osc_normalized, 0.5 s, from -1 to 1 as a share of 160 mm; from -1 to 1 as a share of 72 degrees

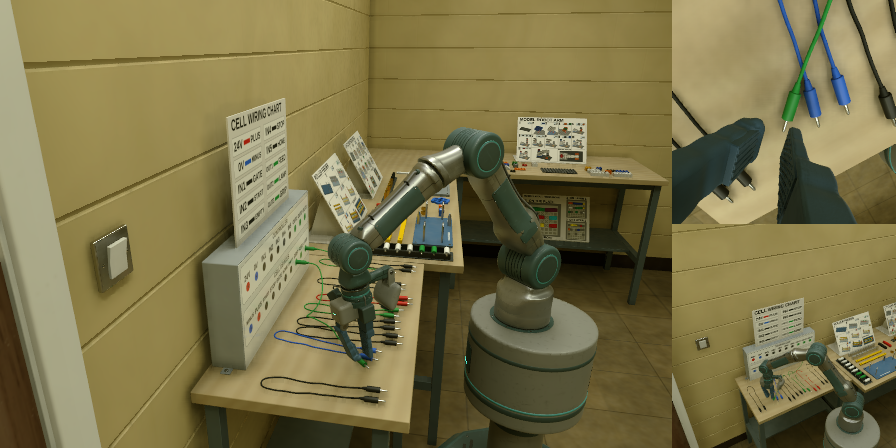R 381 412 52, -14 -6 -99, -64 -76 14, 19. Base. Camera 124 1365 716, 30 -89 -34, -95 -32 0

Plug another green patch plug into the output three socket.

[-0.054, -0.033, -0.066, 0.000, 0.000, 0.000, 0.58, 0.000, 0.000, 0.000]
